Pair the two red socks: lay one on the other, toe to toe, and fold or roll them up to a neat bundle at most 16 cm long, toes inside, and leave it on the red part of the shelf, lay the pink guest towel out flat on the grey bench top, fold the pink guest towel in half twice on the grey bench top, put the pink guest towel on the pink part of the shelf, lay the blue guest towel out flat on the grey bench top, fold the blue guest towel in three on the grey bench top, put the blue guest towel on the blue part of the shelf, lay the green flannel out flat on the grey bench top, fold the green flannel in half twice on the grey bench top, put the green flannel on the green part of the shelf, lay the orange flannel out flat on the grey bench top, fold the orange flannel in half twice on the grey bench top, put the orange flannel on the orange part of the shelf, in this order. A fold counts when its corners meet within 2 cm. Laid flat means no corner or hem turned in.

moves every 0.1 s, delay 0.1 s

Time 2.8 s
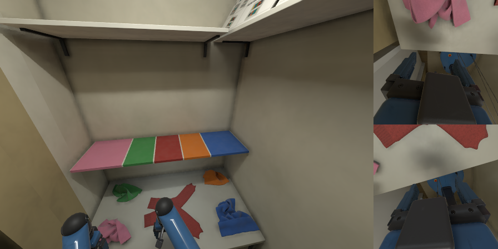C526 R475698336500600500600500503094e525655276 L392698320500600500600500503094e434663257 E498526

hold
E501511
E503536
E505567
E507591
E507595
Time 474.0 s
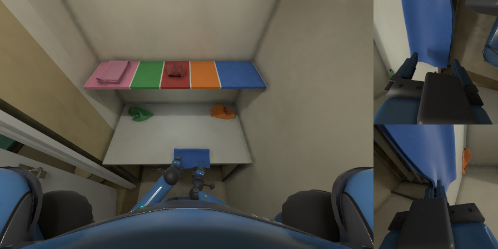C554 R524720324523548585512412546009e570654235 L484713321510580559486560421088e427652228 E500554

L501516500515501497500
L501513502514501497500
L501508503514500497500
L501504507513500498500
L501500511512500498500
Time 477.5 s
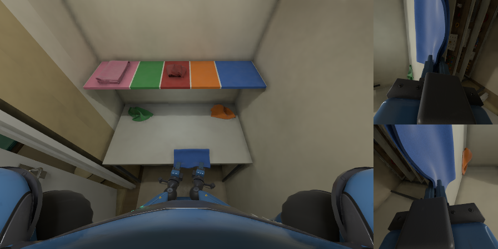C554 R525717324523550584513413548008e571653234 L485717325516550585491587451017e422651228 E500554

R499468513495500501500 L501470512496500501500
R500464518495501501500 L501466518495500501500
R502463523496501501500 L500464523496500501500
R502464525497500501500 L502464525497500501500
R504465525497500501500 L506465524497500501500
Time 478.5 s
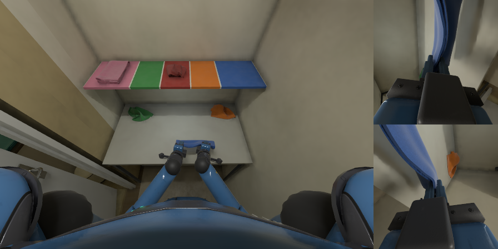C554 R531679348521558579515419556008e560655234 L492679347514558581489582444016e436655236 E500554

R514465520503500499500 L515464520
R515465519503501499500 L516464519503500500500
R515464518503501499500 L516464518503500500500
R515463516503500499500 L517464517503500500500
R516462515503500499500 L517462516503500499500
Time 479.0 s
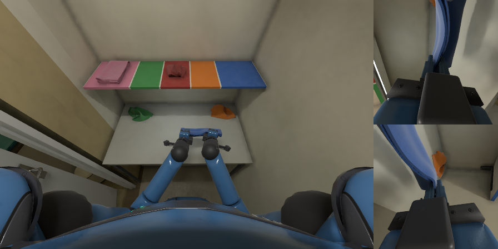C554 R539660358522554581514416552008e554656241 L501660357515553583490584447016e446656250 E500554

R517462514503500499500 L518462514503500499500
R518462513504500499500 L518462514503500499500
R518463512 L518463514503500500500
R518462513503500499500 L518464514503500500500
R518461514504500499500 L518464514503500500500
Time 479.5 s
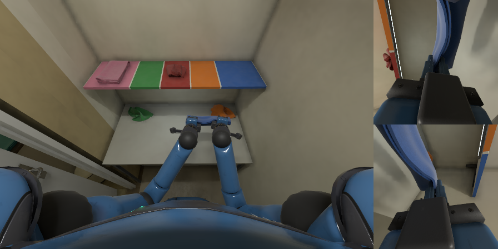C554 R549639365523549584512413548008e551656252 L511639365515549586491587452016e458654264 E500554

R519461514504501499500 L518463513503500499500
R520462512503501499500 L518463511503500499500
R520463511503500499500 L519463509503501500500
R520463510504500499500 L520462509503501500500
R520462510504500499500 L521461510503500499500
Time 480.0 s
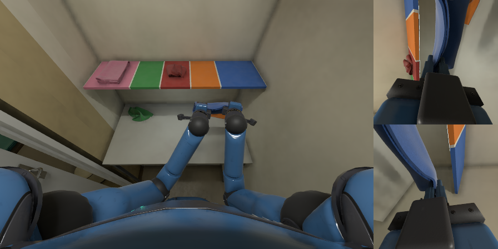C554 R560618372524543587511410542008e550653269 L521619371516544588492590457016e471647276 E500554

R520462510503500499500 L521462509504500499500
R520463510503500499500 L520463509504500500500
R519463511503501499500 L518463511503500500500
R518463512503501499500 L517463512503500499500
R517463514503500499500 L517462513503500499500
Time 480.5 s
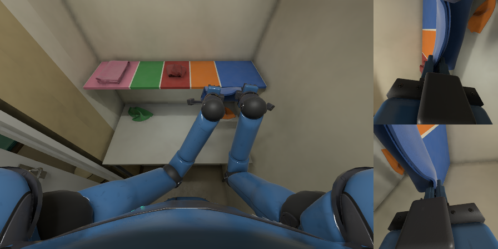C554 R571598378525539589510408537008e554646289 L532598377516538591493592462016e485636287 E500554

R516463515503500499500 L516463515
R515466516503500500500 L514465515502500500500
R514470516503500500500 L511469515503500500500
R510476514 L508475514
R507482510 L505482511
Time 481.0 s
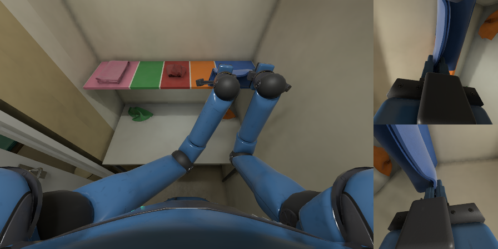C554 R579581386525535590509406534008e560635305 L539581386516535592493594466016e494623296 E500554

R503490505501500499500 L502490505
R500496501 L500497501
hold
hold
hold
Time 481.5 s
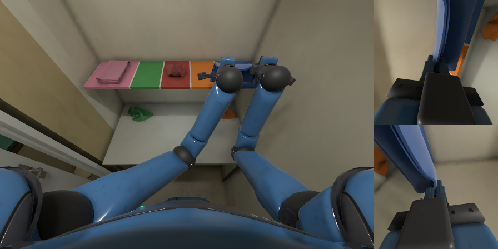C554 R579578388525534591508406533008e561633307 L540579387516535592493594466016e495621298 E500554

hold
L500500499
hold
R500499499
hold
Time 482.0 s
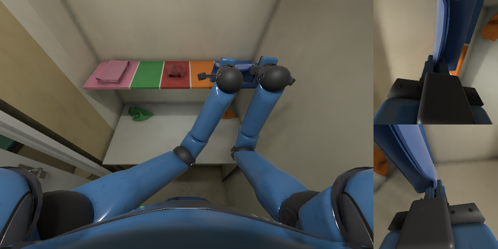C554 R579579388525534591509406533008e561633307 L540579387516535592493594466016e495621298 E500554

hold
hold
hold
hold
B505498500
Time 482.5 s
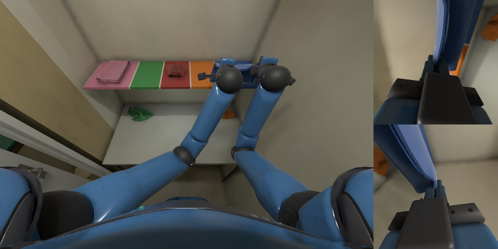C554 R579579388525534591508406533008e561633307 L540579387516535592493594466016e495621298 E500554

B512494500
B519490500
L502503504500500500500 B522489501
B522489501
L501501502 B518491500
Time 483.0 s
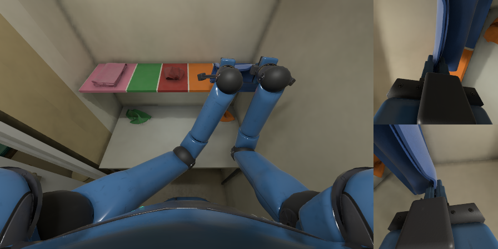C554 R579579388525534590509406533008e560633306 L540579387517534592494594466016e494622297 E500554

B511494500
hold
hold
L497496494
hold
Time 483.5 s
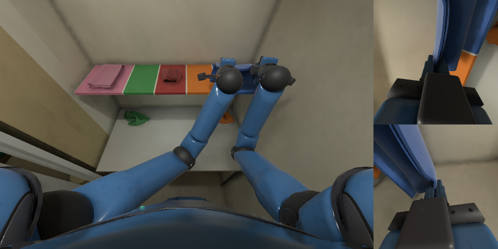C554 R580578388525534591508406533008e561633308 L540578387517534593494594467016e495622299 E500554

hold
hold
hold
hold
hold
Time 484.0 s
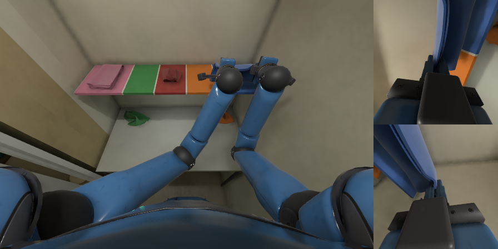C554 R579579388525534590509406533008e560633306 L540579387517534592494594466016e495621297 E500554

hold
hold
hold
hold
hold
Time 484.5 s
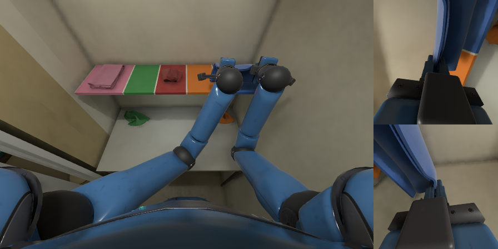C554 R579579388525534591509406533008e561633307 L540579387517534593494594466016e495622298 E500554

hold
hold
R501499504 L501499505
R503500511 L503500512
R505501518 L506501519
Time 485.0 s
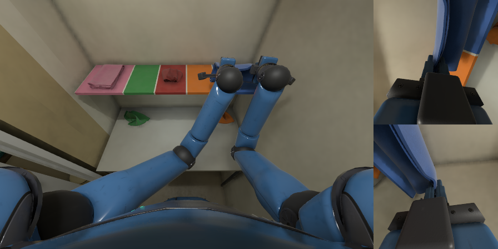C554 R580578390525534591508406533008e561633308 L540579390516534593494594467016e495620299 E500554

R507501523 L507502524
R508501526 L508502527
R507502526 L508503528
R506503526501500500500 L507503527
R505503527 L507503527
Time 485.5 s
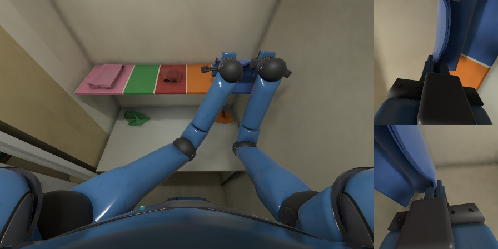C554 R584580404525534591509406533008e562629311 L545580404516534592494594466016e495613305 E500554

R505503527 L506504528
R505504528500500500500 L505505529499501500500
R505507530 L505508531
R505509531499500500500 L505510532499500500500
R504512529499500501500 L504512529499500500500
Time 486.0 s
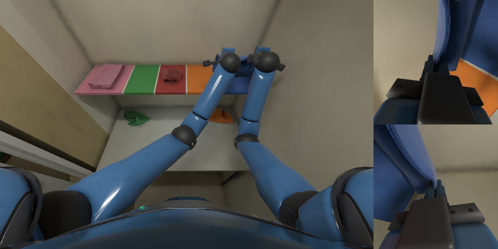C554 R587584420525536590509407535008e564623316 L548584421517536592494593465016e495603312 E500554

R503513524499500501500 L503514524498500500500
R501518515497500501500 L502519515497500501500
R499521506496500501500 L500522505495500501500
R499521492495500501500 L500520491494500501500
R500518480494500501500 L500517480494500501500
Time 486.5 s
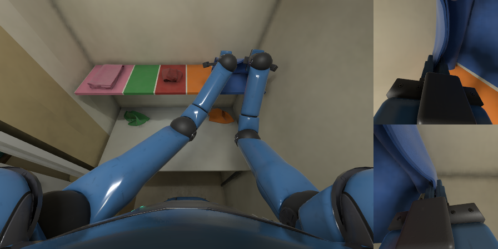C554 R588594427524542587511409541008e564622316 L549595427516543589493590458016e495599314 E500554

R500517473494500502500 L501516474495500501500
R500517472495500502500 L501517473495500501500
R500518474495500501500 L500518474494500502500
R500519476495500501500 L499519477494500502500
R500518478495500501500 L499518479495500501500
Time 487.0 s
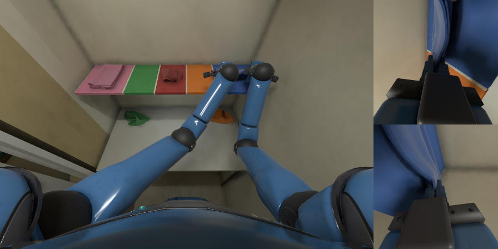C554 R588604413523551583513414549008e564631309 L549604413515552584490585449016e495610309 E500554

R501516480495500501500 L499517481496500500500
R501513484497500501500 L499513485
R500511489498500501500 L498509489498500501500
R499506494 L499505493
hold
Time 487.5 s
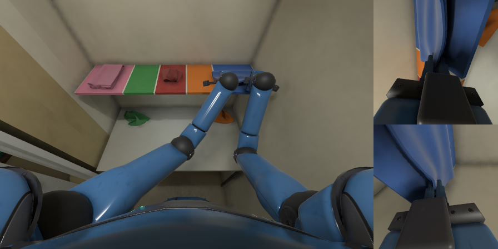C554 R588610406522555581515416553008e564635304 L548611406515556582490583445016e494616305 E500554

R500500500499500500500
hold
hold
hold
R499500496 L500499497
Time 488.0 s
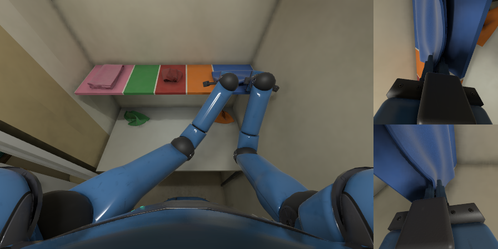C554 R588611405522556580515417554008e564635304 L548611406515556582490583445016e494616304 E500554

R499500494 L501499494
R500500493 L501500492
R500500493 L500500493
R500500495 L500500496
L500500498
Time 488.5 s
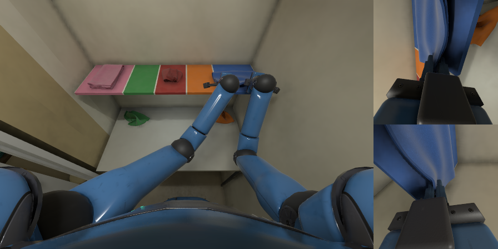C554 R588611402522555580515417553008e563637302 L549611403515556582490583445016e494617303 E500554

hold
hold
R500498501499500500508 L500499501
R501495502499500501521 L500498501499500500514
R501494503498500501500 L500496501498500500513
R501494503498500500534 L500496502498500500526
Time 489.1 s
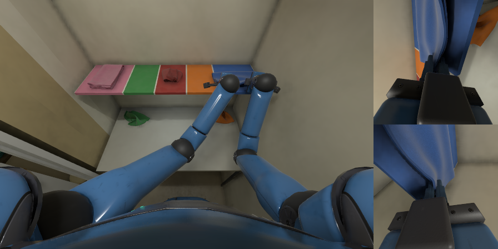C554 R588610403522556580515417554009e564635304 L549611403515557581490582444016e494616304 E500554

R501495503497500500500 L500495503498500501500
R500495502496500501513 L500495502497500501513
R499496499496500501500 L499497498496500501500
R498499494495500502500 L498500493495500501500
R496500490494500502500 L498500489493500501500
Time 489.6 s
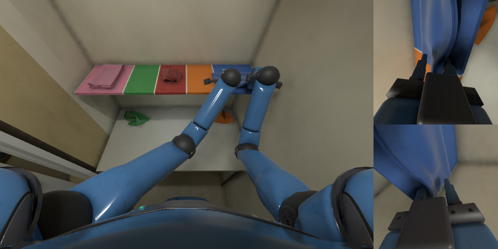C554 R588608404521562576516422560043e565631308 L548609403514562577489579439043e495613306 E500554

R495499487494500502500 L497499486493500501500
R495499485494500501505 L497499485494500501500
R495499485495500501500 L497499485495500501505
R495497486498500501497 L497497485498500500500
R495494487502500500500 L497495486502500500500
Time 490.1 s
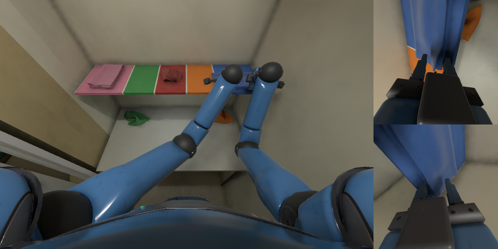C554 R586607397519570569518428567048e565631309 L547609396513570570487572431043e496613305 E500554

R496490488504500499500 L497491488504500499500
R497487489504500498507 L497488490505500499497
R498486491505500498500 L497487491506500499500
R498487493506500498500 L498486492506500499500
R498487495507500499500 L499486494506500499500
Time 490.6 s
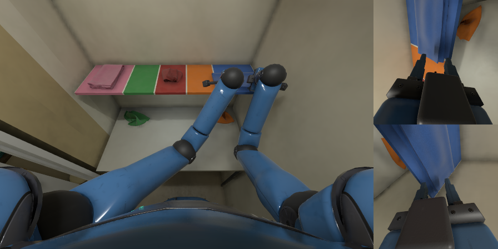C554 R584602391521563575517423561045e564633306 L545603390514563576489578438048e495618301 E500554

R498487496506500499500 L499487496506500499500
R499489497504500499500 L499488498505500499500
R500492499503500499500 L500490499503500499500
R500495500502500499500 L500495500502500500500
hold
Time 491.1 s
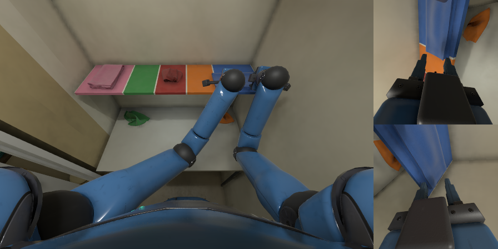C554 R583596389522556580515417554045e563634306 L545597389515556581490583445045e496619300 E500554

hold
hold
L492498497
R499500500500500500493 L483496494501500500500
R495501502499500500500 L474495491502500500500
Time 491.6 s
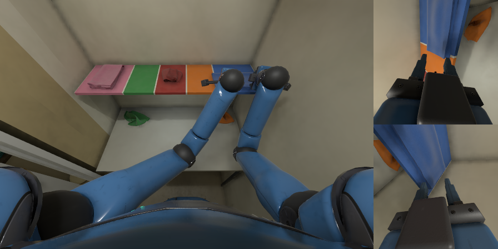C554 R583596389522556580515417554045e563634306 L542596387515555582490583446045e494621299 E500554

R491502506498499501480 L466496489502500499500
R486504510496499501500 L461497488503500499500
R482506513495498501466 L459498487503499500500
R483508516494498501500 L459499487503499500500
R486510518494498502491 L460501487502498500505
